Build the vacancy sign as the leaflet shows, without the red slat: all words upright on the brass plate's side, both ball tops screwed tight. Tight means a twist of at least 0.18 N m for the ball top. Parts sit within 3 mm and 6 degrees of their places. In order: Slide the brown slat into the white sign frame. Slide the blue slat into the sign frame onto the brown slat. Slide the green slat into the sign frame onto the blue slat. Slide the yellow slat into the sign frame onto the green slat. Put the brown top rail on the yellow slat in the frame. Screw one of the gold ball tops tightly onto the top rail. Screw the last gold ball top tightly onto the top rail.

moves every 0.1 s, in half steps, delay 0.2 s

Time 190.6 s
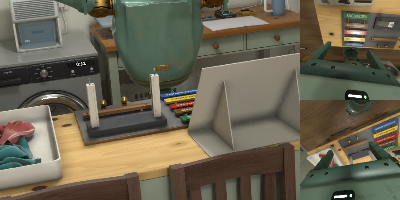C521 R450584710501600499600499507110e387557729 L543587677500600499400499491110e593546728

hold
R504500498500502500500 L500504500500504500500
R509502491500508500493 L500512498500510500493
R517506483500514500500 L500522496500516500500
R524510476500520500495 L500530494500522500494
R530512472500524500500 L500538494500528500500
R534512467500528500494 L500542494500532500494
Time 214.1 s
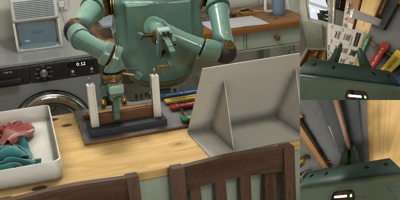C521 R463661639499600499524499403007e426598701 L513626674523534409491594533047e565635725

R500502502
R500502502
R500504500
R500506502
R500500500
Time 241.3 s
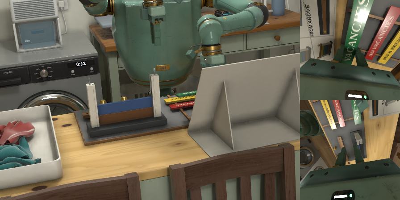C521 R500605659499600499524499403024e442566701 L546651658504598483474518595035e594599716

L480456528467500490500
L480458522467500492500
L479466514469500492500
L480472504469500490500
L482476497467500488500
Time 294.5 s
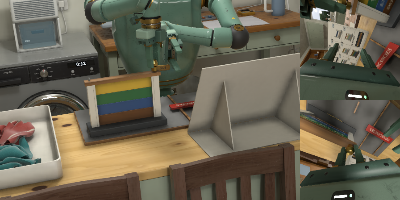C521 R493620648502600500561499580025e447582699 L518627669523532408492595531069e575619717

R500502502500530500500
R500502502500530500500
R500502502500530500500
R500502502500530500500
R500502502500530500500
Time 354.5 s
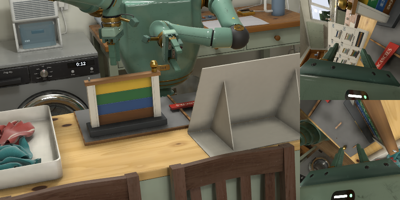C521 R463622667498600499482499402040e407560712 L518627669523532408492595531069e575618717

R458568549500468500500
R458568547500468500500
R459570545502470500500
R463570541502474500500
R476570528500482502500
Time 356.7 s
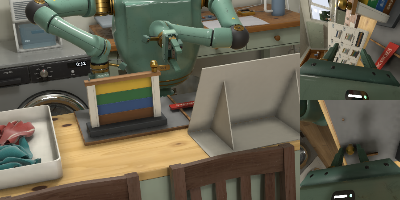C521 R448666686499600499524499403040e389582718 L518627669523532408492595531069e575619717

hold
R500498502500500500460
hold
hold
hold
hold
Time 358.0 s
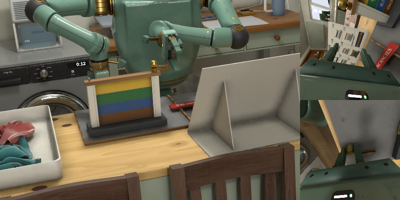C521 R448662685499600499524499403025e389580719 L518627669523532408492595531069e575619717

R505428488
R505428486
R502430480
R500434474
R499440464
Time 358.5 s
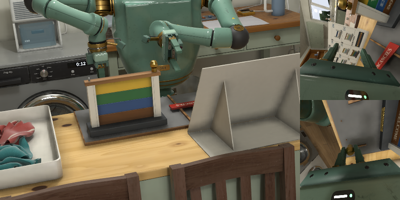C521 R449643681499600499524499403025e389571720 L518627669523532408492595531069e575619717

R499446456
R496450450
R496450448
R496450448
R496450446
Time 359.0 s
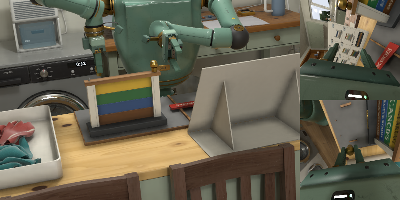C521 R448628670499600499525499403025e394564719 L518627669523532408492595531069e575619717

R494452446
R494456444
R493470438
R493486432
R493496430
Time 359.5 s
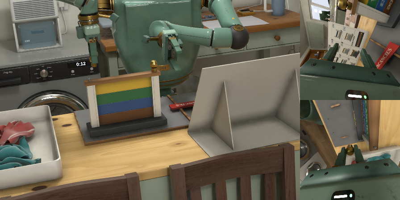C521 R447615655499600499525499403025e404558714 L518627669523532408492595531069e575619717

R491502433
R492510444
R495516458
R498520476
R499520490
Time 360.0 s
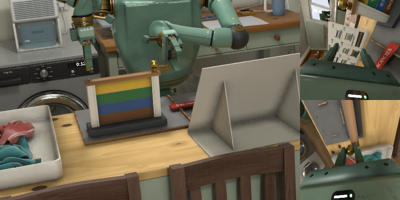C521 R445614638500600500525500403025e420562705 L518627669523532408492595531069e575619717

R498512498
hold
hold
hold
R502498500
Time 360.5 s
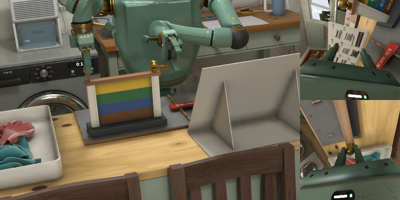C521 R444618634499600499525499403025e424566703 L518627669523532408492595531069e575619717

R504498500
R504500500
hold
R500500500
R500500500
hold
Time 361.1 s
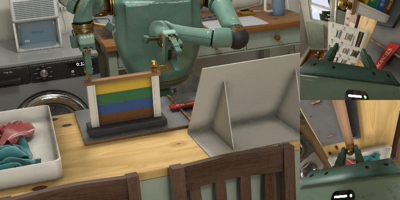C521 R445618634499600499525499403025e425566703 L518627669523532408492595531069e575619717

R502500502
hold
R500500502
hold
R500502502
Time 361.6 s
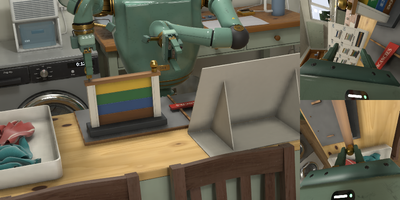C521 R445618634499600499525499403025e425566703 L518627669523532408492595531069e575619717

hold
R500502500
R500502500
hold
R500500502
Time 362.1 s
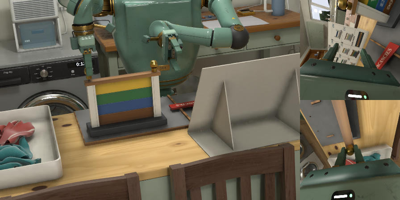C521 R445619634499600499524499403025e425567703 L518627669523532408492595531069e575619717

R500500502
R500500502
R500502502
hold
R500500500
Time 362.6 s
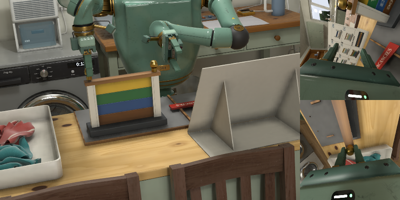C521 R445620634499600499525499403025e424567703 L518627669523532408492595531069e575619717

R500498502
hold
hold
hold
hold
hold
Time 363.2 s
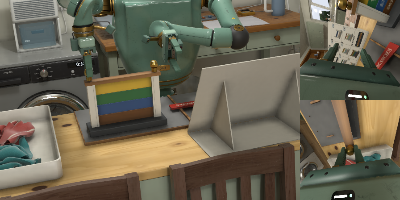C521 R445620634499600499524499403025e424567703 L518627669523532408492595531069e575619717

hold
R500498500500524500500
R500500500500558500500
R500502500500576500500
R500504500500580500500
R500506500500582500500
R500504498500582500500
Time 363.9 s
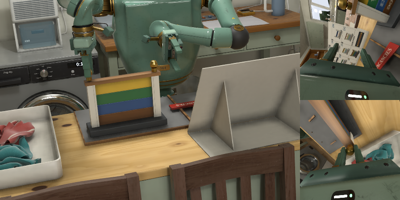C521 R445620633499600499489499401025e424567703 L518627669523532408492595531069e575619717

R500504498500582500500
R500502498500582500500
R500502500500580500500
R498502500500580500500
R498502500500582500500
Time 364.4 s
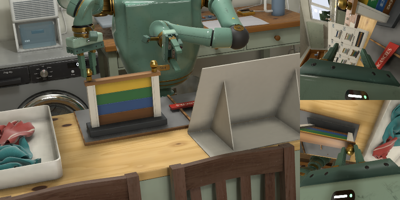C521 R445620631498600501418499443025e425568702 L518627669523532408492595531069e575619717

R498502500500582500500
R498502500500582500500
R498502500500582500500
R498502500500580500500
R498502500500580500500
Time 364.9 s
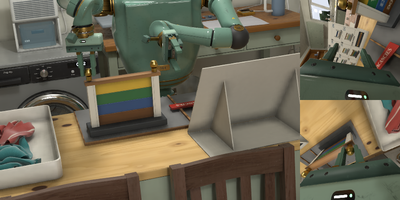C521 R443620630499600501401499516025e424568702 L518627669523532408492595531069e575619717

R498502500500582500500
R498502500500582500500
R498502500500582500500
R498502502500582500500
R498502502500582500500
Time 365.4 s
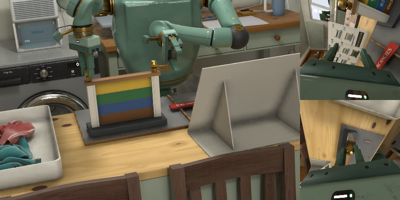C521 R441620630500600502440499580025e424569702 L518627669523532408492595531069e575619717

R498502502500580500500
R498502502500580500500
R498502502500582500500
R500502502500582500500
R500504502500580500500
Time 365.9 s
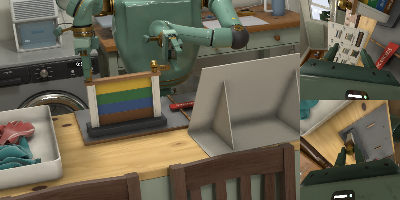C521 R440620632501600501512499599025e423569703 L518627669523532408492595531069e575619717

R500504502500558500500
hold
hold
R500498500500500500500
hold
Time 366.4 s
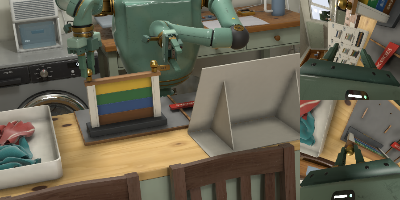C521 R440620634502600500558499582025e423569703 L518627669523532408492595531069e575619717

hold
hold
hold
R500500502500500500514
R500500502500500500510
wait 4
R500498500
hold
hold
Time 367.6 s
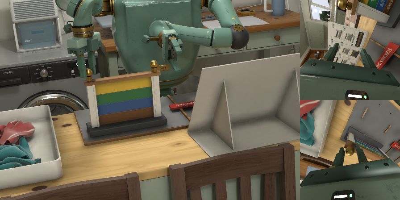C521 R440620634502600500558499582035e423569703 L518627669523532408492595531069e575619717

hold
R500500502500478500500
R500502502500454500500
R500502500500434500500
R500500500500418500500
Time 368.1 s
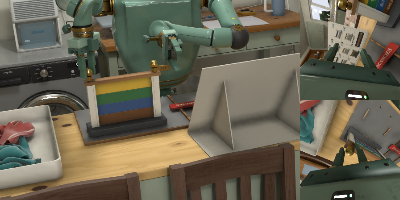C521 R440621633502600500548499588035e423569703 L518627669523532408492595531069e575619717

R500500500500406500500
R502500502500400500500
R502500502500400500500
R502498500500400500500
R500498500500398500500
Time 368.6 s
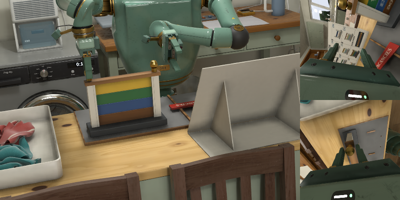C521 R440621631501600502468499595035e423569702 L518627669523532408492595531069e575619717

R500498500500398500500
R500498500500398500500
R500498502500398500500
R500498502500404498500
R500498500500414498500
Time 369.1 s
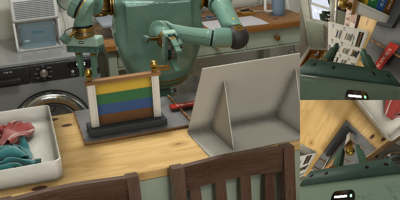C521 R442621630499600502407498537035e424569702 L518627669523532408492595531069e575619717

R500500500500448500500
R500500500500482500500
hold
hold
R500498502500500500496
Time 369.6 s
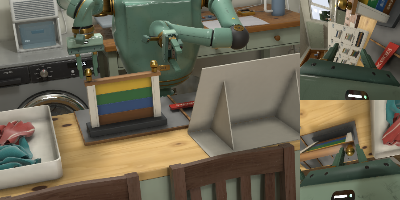C521 R444621630499600502402499478035e424568702 L518627669523532408492595531069e575619717

hold
R500498502498500500496
hold
R500498502500502500496
hold
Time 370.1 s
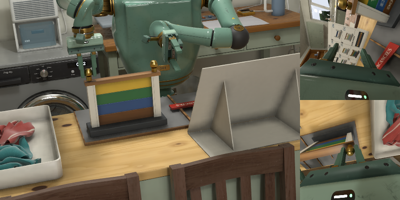C521 R444621630499600501403499478027e424568703 L518627669523532408492595531069e575619717

hold
hold
R500498500500500500496
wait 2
R500498500500502500500
R500498502500512500500
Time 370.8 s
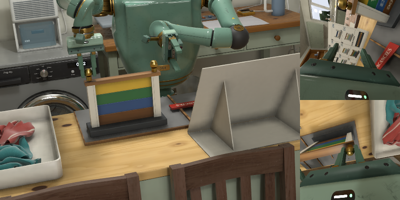C521 R444621630499600501402499478025e424568702 L518627669523532408492595531069e575619717

R500500502500524500500
R500500502500530500500
R500498502500532500500
R500500502500530500500
R500498502500530500500
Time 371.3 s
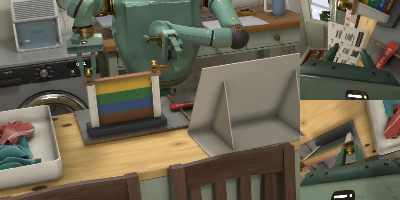C521 R443621630499600501400499496025e424568703 L518627669523532408492595531069e575619717

R500498502500530500500
R500498502500532500500
R500498502500532500500
R500498502500530500500
R500498502500530500500
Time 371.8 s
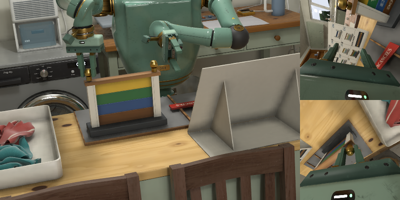C521 R443621630499600502403499525025e423568703 L518627669523532408492595531069e575619717

R500498502500530500500
R500498502500530500500
R500498502500530500500
R500498502500530500500
R500498502500530500500
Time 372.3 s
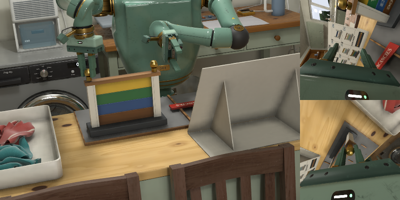C521 R442621630500600502414499552025e423569703 L518627669523532408492595531069e575619717

R500498502500532500500
R500498502500530500500
R500498502500518500500
hold
hold
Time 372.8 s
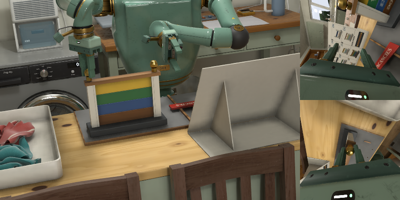C521 R441621630500600502432499573025e423569703 L518627669523532408492595531069e575619717

R500498502500504500500
R500498502500530500500
R500498502500558500500
R500500502500572500500
R500500502500574500500
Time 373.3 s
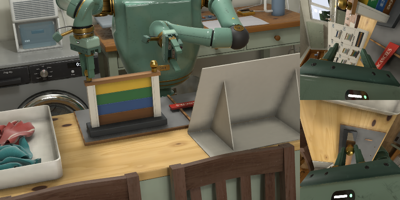C521 R441621631501600502445499583025e423569703 L518627669523532408492595531069e575619717

R500500502500574500500
R500498502500574500500
R500498502500574500500
R500498502500574500500
R500498502500574500500
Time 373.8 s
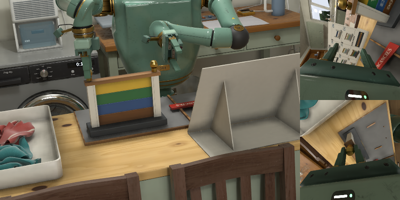C521 R440621632502600501511499599025e423569702 L518627669523532408492595531069e575619717

R500498502500574500500
R500498502500574500500
R500498502500574500500
R500498502500574500500
R500498502500572500500
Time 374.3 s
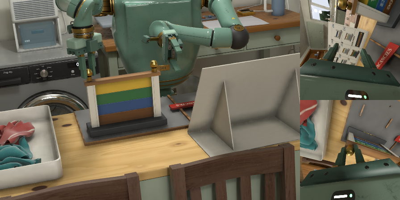C521 R440621634502600500573499569025e423570702 L518627669523532408492595531069e575619717

R500498502500568500500
R500498502500544500500
hold
hold
hold
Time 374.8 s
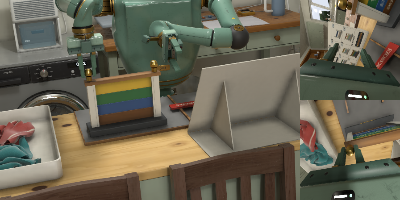C521 R441621635501600499598499522025e422570702 L518627669523532408492595531069e575619717

R500498502500500500515
hold
hold
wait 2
R500500500500474500500
R500500500500426500500
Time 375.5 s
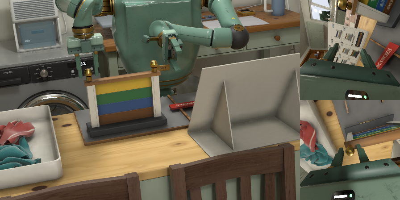C521 R441621635501600499598499522040e422570702 L518627669523532408492595531069e575619717

R500498502500392500500
R502498502500382500500
R500498500500380500500
R500498500500380500500
R502498502500380500500
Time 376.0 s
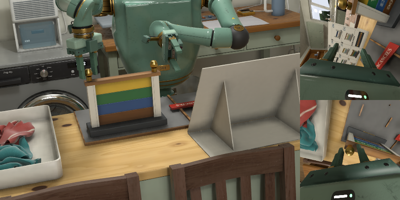C521 R440621634502600500561499579040e423570702 L518627669523532408492595531069e575619717

R500498502500380500500
R500500502500380500500
R500500500500382500500
R500498500500382500500
R500498500500380500500
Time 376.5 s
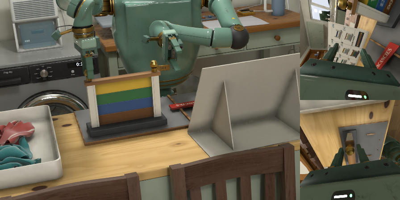C521 R441621631501600502455498589040e423569702 L518627669523532408492595531069e575619717

R500498502500380500500
R500498502500382500500
R498498500500408498500
R498500500500456498500
hold
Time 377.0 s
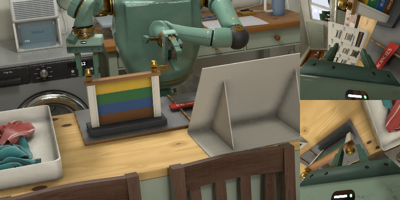C521 R443621630498600502400498498040e424568702 L518627669523532408492595531069e575619717

hold
R502498502498500500500
hold
R500498500500500500500
hold
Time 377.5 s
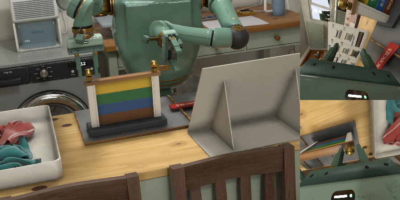C521 R444621631499600501402499478040e423568703 L518627669523532408492595531069e575619717

hold
R500498502
R498498502500500500496
hold
R500498502500500500496
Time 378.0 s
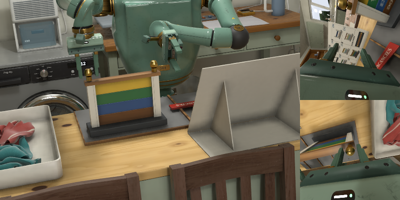C521 R444621630499600501402499478040e423568703 L518627669523532408492595531069e575619717

hold
R500498500500500500496
hold
R500500502500500500496
hold
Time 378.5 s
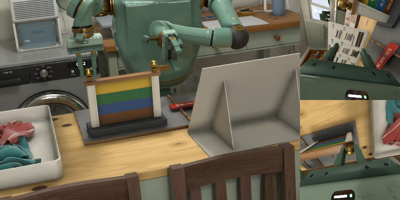C521 R444621630499600501402499478029e424568703 L518627669523532408492595531069e575619717

R500500502500500500496
hold
R500500502500500500496
hold
hold
R500498500
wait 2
R500498500500506500500
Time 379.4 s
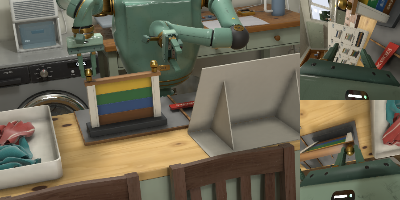C521 R444621630499600502402499478025e424568702 L518627669523532408492595531069e575619717

R500498500500534500500
R500498502500564500500
R500498502500576500500
R500498502500578500500
R500498502500580500500
